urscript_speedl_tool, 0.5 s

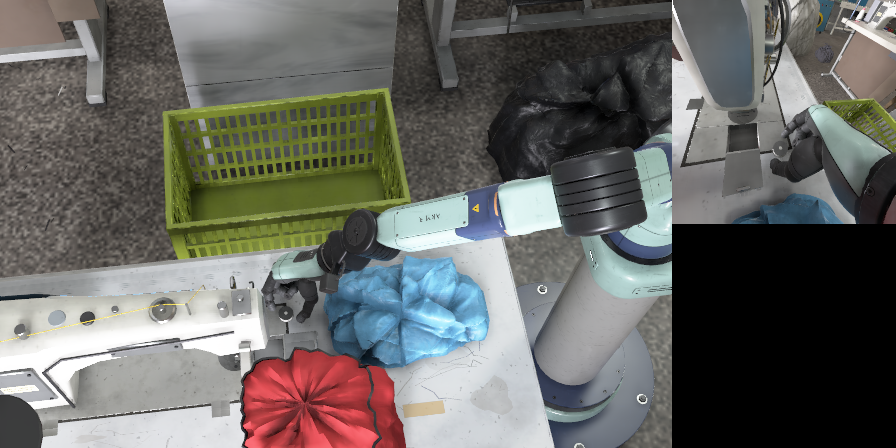R -94 1318 576, -17 91 -39, -92 0 40, 23, tips 15 20 124, 15 73 125, 6 44 74, -10 40 66, -21 39 60. Camera 1338, -1 87 49, 100 1 0

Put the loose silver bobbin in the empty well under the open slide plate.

speedl(in_tool([0.000, 0.000, 0.002, 0.00, 0.00, 0.00]), a=5)
rq_move(209)
set_thumb([-0.001, 0.008, 0.001])
set_index([0.001, -0.007, 0.000])
set_middle([0.000, 0.000, 0.000])
set_ring([0.000, 0.000, 0.000])
set_little([0.000, 0.000, 0.000])
